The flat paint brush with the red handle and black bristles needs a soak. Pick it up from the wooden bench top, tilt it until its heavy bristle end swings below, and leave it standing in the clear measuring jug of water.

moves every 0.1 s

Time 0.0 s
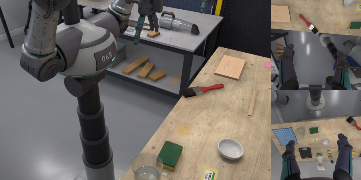C537 R509566400500600500552500585083t500450596i508549597m492549597e455532388 L566568464500600500448500415083t500550596i508451597m492451597e511536468

hold
L504505502t500496500i500504500m500504500
L510514506500498499500t500493500i500507500m500507500
L517526510500495498500t500490500i500510500m500510500
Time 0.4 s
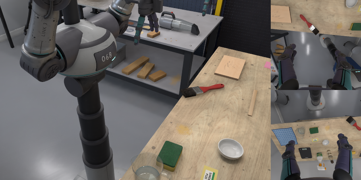C537 R509567400500600500552500585083t500450596i508549597m492549597e456532388 L569573466501600500450501413077t500545596i508456597m492456597e513537469

L522536513499491497500t500489500i500510500m500510500
L525541513499489496500t500491500i500511500m500511500
L525542513500487495500t500493500i500511500m500511500
L524542512500487495500t500495500i500504500m500504500
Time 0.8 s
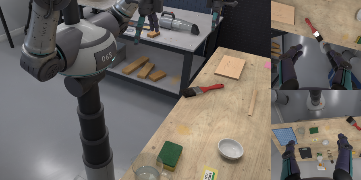C537 R509567400500600500552500585083t500450596i508549597m492549597e456532388 L579590472507600500466502406054t500534596i508469597m492469597e520542470

L523543510499487494500t500495500i500504500m500504500
L522544509499486494500t500501500i500501500m500501500
L520545509500486495500t500493500i500511499m500511499
L518546508500486495500t500502500i500501500m500501500
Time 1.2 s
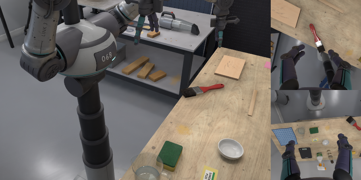C537 R509567400500600500552500585083t500450596i508549597m492549597e456532388 L589610476515599501486504401044t500530597i508475597m492475597e528551470

L516547507499485494500t500498500i500499500m500499500
L515547507499485493500t500499499i500497500m500497500
L514547506499485494500
L511547505499485494500
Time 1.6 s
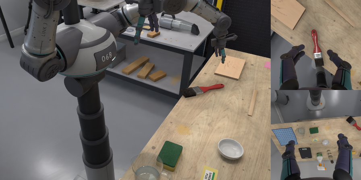C537 R509567400500600500552500585083t500450596i508549597m492549597e456532388 L595631478523597504509502400045t500529596i508472597m492472597e536563469

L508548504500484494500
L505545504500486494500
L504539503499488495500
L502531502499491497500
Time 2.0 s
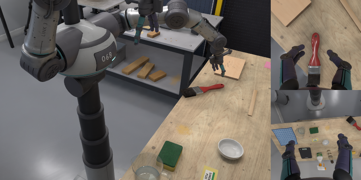C537 R509567400500600500552500585083t500450596i508549597m492549597e456532388 L598650480529595509529500404045t500528596i508472597m492472597e540576468

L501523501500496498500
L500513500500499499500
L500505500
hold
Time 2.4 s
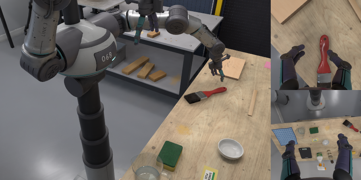C537 R509567400500600500552500585083t500450596i508549597m492549597e456532388 L598655480530595509531500405045t500528596i508472597m492472597e541582468

hold
hold
hold
L500497493501496498500
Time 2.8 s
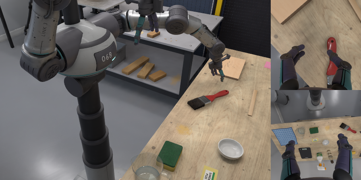C537 R509567400500600500552500585083t500450596i508549597m492549597e456532388 L598654480530595510532500405045t500528596i508472597m492472597e541582468

L502496484502493497500
L505499475503491495500
L506505471503490495500
L505516476502491496500
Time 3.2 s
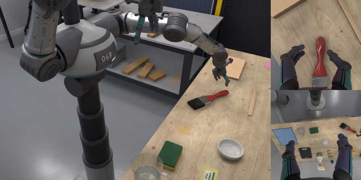C537 R509567399500600500552500585083t500450596i508549597m492549597e456532388 L600656469534592518545501410045t500528596i508472597m492472597e539585458

L503525485501494497500
L501526493500497498500
L499523498500499499500
L499517500
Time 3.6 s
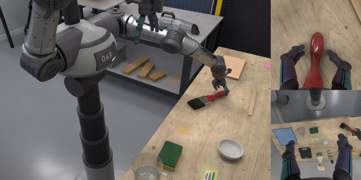C537 R509567400500600500552500585083t500450596i508549597m492549597e456532388 L601666467535591520548500413045t500528596i508472597m492472597e537598458

L499512500
L499506500
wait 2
Lt500498500i500502500m500502500
Lt500495500i500505500m500505500
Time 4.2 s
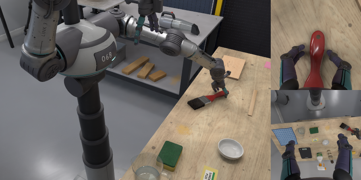C537 R509567400500600500552500585083t500450596i508549597m492549597e456532388 L600668467536591520548500412044t500528596i508473597m492472596e537601459

hold
L500501500t500495500i500505500
Lt500495500i500505500
Lt500495500i500505500
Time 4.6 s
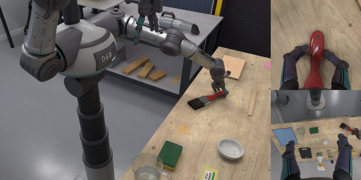C537 R509567400500600500552500585083t500450596i508549597m492549597e456532388 L600668467536591520548501412034t500521596i508479597m492473596e537601459

Lt500495500i500505500m500500501
Lt500495500i500505500
Lt500494499i500505499m500506500
Lt500481493i500516495m500518497
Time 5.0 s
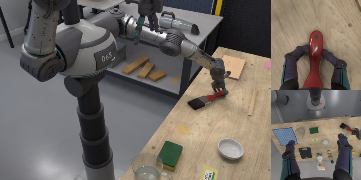C537 R509567400500600500552500585083t500450596i508549597m492549597e456532388 L600668467536591520548501412031t500519596i508480597m492472597e537601459

Lt500471483i500526489m500528492
Lt500470480i500530485m500526491
Lt500470480i500533483m500524491
L499500501m500524490
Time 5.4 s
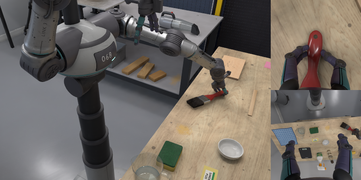C537 R509567400500600500552500585083t500450596i508549597m492549597e456532388 L601668467536591520548500412022t500514594i508482597m492481596e537601459

L499492501
L500482500t500471481
L499467499498503497500t500476487i500527488m500520493
L496457497496506494500t500479490i500525490m500517495
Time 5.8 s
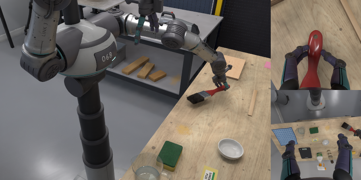C537 R509567400500600500552500585083t500450596i508549597m492549597e456532388 L600658466539590517546497411022t500514594i508482597m492480596e538592456

L494457496494510491500t500476487i500527488m500520493
L493462495493512490500t500473484i500529486m500523491
L493471494494511491500t500471481i500531484m500525489
L495480495495508493500
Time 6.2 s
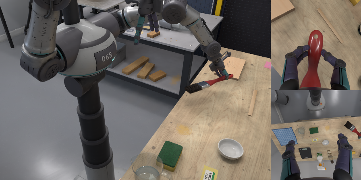C537 R509567400500600500552500585083t500450596i508549597m492549597e456532388 L598643464553585502530483406022t500515595i508482597m492481596e536569461

L497489497497504496500
hold
hold
L500500500500500501500
